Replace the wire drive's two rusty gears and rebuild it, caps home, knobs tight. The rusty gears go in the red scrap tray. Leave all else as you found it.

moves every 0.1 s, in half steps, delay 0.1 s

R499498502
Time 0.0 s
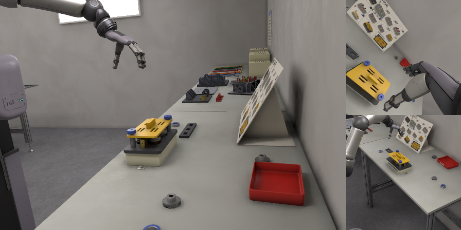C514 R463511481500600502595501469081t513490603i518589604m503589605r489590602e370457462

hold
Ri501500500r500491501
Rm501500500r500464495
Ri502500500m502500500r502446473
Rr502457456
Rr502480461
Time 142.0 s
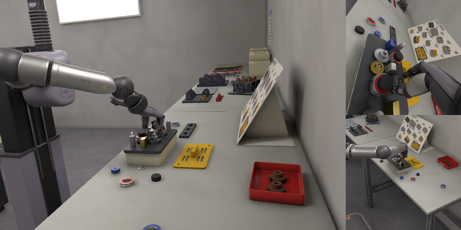C514 R478569474499600500584501555009t514524605i513553605m506537553r491536547e392504440

R501502503t500507498i501493498
Rt500502500i500498500
R499502502t500499500i500501500
R498498503t500498500i500503500
R498474506t500497500i500504500
R498450513t500496500i500504500
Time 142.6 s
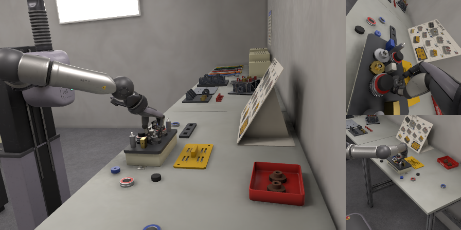C514 R478570474499600500584501555012t513522605i513556605m506537553r491536547e392504440

R499436545m500500502r500499502e499476504
R498444581500502500500m500500505r500498505
R500466618i500501500r501498505
R502486636500502500500m499500505r501499505
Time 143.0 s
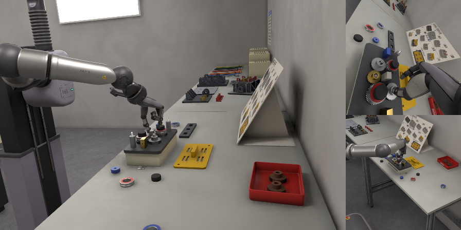C514 R478561482499600501584501554016t513519605i513559605m506537556r491535550e393498442

R501502648500502500500m499500505r500499504e566454552
R500512650500504500500m500500502r500500503e574458562
R499522649m500500502r500500502e578468570
R497530648501504498500e582478579
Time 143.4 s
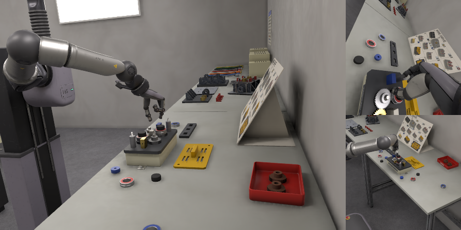C514 R478561506499600500585501553017t513519605i513560605m505537560r492534554e405491452

R499538644e582494582
R499546641503504499500m500500501e583512585
R499554637m500500501e580530585
R498562629502504501500e574546584
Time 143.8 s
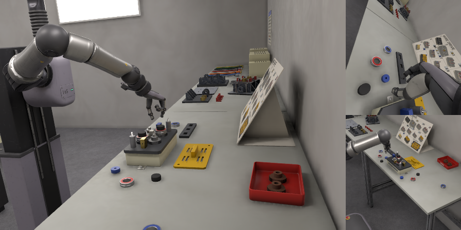C514 R478568529499600500586501552017t513519605i513560605m505537562r492534555e419492466

R499568605
R499566577
R498548542501502498500
R498526521
